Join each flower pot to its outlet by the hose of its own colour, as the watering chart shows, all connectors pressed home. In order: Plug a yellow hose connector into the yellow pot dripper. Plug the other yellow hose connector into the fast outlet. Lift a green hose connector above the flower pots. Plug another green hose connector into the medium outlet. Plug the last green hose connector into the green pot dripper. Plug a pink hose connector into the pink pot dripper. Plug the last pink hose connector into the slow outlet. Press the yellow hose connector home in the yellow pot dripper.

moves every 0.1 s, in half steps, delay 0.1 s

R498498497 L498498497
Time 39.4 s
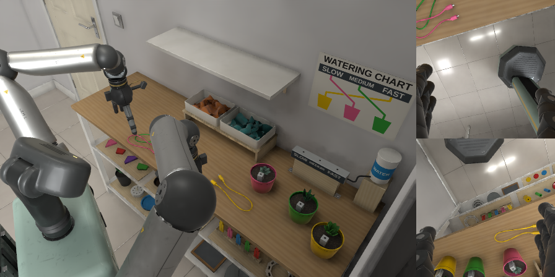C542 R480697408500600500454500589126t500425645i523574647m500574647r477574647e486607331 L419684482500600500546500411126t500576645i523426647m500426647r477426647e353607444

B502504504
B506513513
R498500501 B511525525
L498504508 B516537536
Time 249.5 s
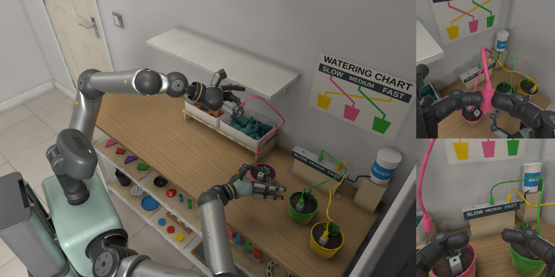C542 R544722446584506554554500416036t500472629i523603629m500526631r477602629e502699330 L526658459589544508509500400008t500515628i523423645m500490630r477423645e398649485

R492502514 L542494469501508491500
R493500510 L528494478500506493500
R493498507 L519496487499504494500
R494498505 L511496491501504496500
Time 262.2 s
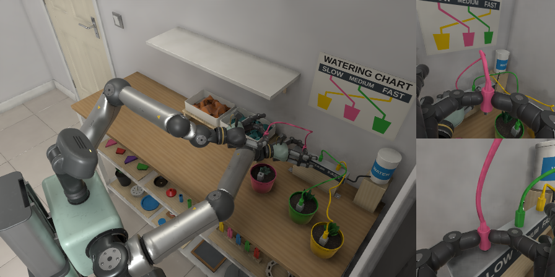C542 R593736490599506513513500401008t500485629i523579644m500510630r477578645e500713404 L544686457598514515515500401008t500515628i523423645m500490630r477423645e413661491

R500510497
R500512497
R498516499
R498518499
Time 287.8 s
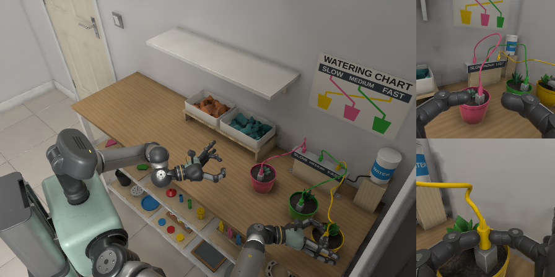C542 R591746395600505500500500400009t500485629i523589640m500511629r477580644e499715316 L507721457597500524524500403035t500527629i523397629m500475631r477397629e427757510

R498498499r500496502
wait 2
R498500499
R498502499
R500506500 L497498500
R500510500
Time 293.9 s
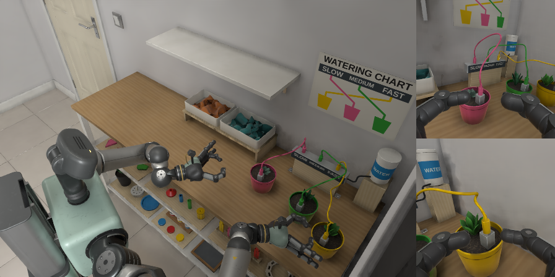C542 R574737394599509508509500400034t500473629i523603629m500525631r477602630e491718305 L507721457597500523523500403035t500527629i523397629m500475631r477397629e427757511

R458438487499480512500
R461432486499480512500
R466432485497482510500
R475438487497486510500
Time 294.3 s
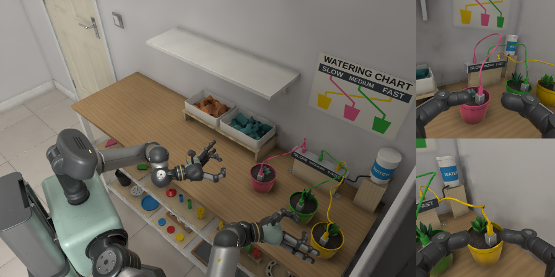C542 R566723392596517523523500403034t500473629i523603629m500525631r477602629e485718299 L507721457597500523523500403035t500527629i523397629m500475631r477397629e427757511

R487454491497490508500
R494468495499494504500
R495482496
R496492499500498500500
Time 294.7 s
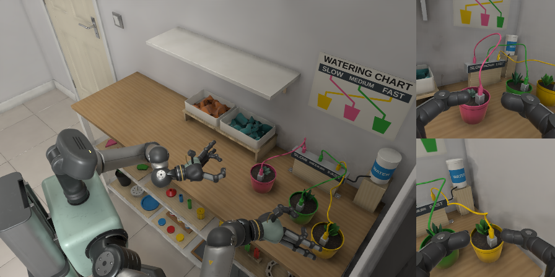C542 R564716390594521528528501404034t500473629i523603629m500525631r477602629e483717297 L507721457597500524524500403035t500527629i523397629m500475631r477397629e427757511

hold
hold
hold
hold
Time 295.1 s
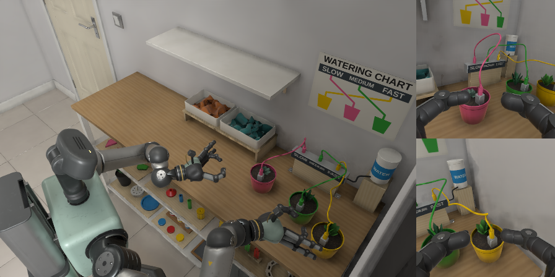C542 R564716390594521528529500404034t500473629i523603629m500525631r477602629e483717297 L507721457597500524524500403035t500527629i523397629m500475631r477397629e427757511

hold
R497498500
hold
hold
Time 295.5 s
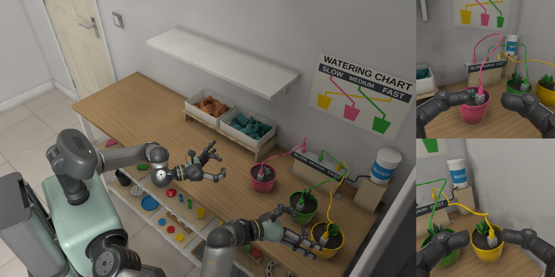C542 R564716390594521528529500404034t500473629i523603629m500525631r477602629e483717297 L507721457597500524524500403035t500527629i523397629m500475631r477397629e427757511

hold
hold
hold
hold
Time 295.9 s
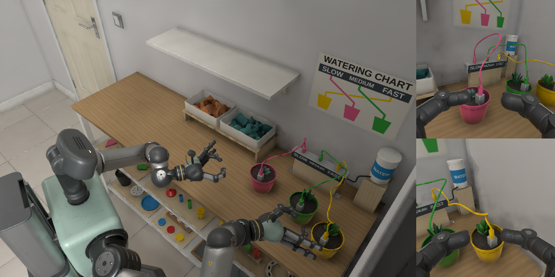C542 R564716390594521528529500404034t500473629i523603629m500525631r477602629e483717297 L507721457597500524524500403035t500527629i523397629m500475631r477397629e427757511

done
